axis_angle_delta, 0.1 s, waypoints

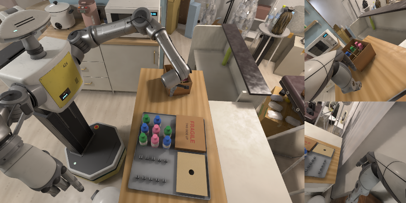R 474 -408 430, 0 0 -100, 98 -20 0, 71, tips 9 -10 133, 17 108 136, 6 47 81, -11 43 72. L 651 228 156, 0 1 -100, 13 -99 -1, 23, tips 14 -24 134, 16 -78 135, 7 -48 80, -11 -44 71. Base. Camera 737 -447 900, -19 59 -78, 95 30 0

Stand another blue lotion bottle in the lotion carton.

right position: 0.0 0.1 0.0; rotation: -0.27 0.11 0.96 0.5; gripper: 7.2; thumb: 0.0 0.0 0.0; index: 0.0 0.5 -0.1; middle: 0.0 0.0 0.1; ring: 0.0 -0.1 0.1
left position: -1.5 -7.7 -0.8; rotation: -0.67 0.16 0.73 0.7; gripper: 2.2; thumb: 0.0 -0.1 0.0; index: 0.0 0.1 0.0; middle: 0.0 0.0 -0.1; ring: 0.0 0.0 0.0
base: 0.0 0.0 0.0
